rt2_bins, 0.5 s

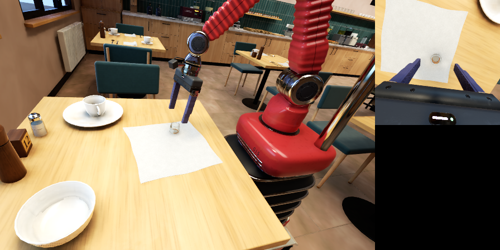R 463 -88 93, 14 3 -99, 27 -96 1, 105. Camera 644 538 462, -29 -79 -54, -96 25 15

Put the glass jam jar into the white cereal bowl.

0 129 131 110 128 128 128 117
